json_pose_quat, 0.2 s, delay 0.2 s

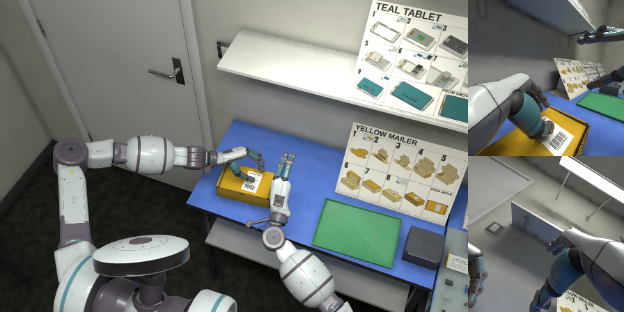R 741 -228 1029, 96 3 -28, 28 1 96, 119, tips 21 -14 152, 30 128 154, 6 131 155. L 790 -95 899, -5 -71 -71, -79 46 -41, 33, tips 21 -31 153, 30 -85 154, 6 -85 155. Base. Camera -277 -493 2487, 56 25 -79, 34 -94 -6
{"right": {"position": [0.741, -0.228, 1.029], "rotation": [0.419, 0.556, 0.574, 0.432], "gripper": 0.119, "thumb": [0.021, -0.014, 0.152], "index": [0.030, 0.128, 0.154], "middle": [0.006, 0.131, 0.155]}, "left": {"position": [0.790, -0.095, 0.899], "rotation": [0.188, 0.399, -0.833, 0.334], "gripper": 0.033, "thumb": [0.021, -0.031, 0.153], "index": [0.030, -0.085, 0.154], "middle": [0.006, -0.085, 0.155]}, "base": [0.000, 0.000, 0.000]}

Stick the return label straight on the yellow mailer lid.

{"right": {"position": [0.741, -0.228, 1.028], "index": [0.030, 0.129, 0.154]}, "left": {"position": [0.785, -0.094, 0.906], "rotation": [0.187, 0.399, -0.834, 0.332], "gripper": 0.047, "thumb": [0.015, -0.017, 0.154]}}
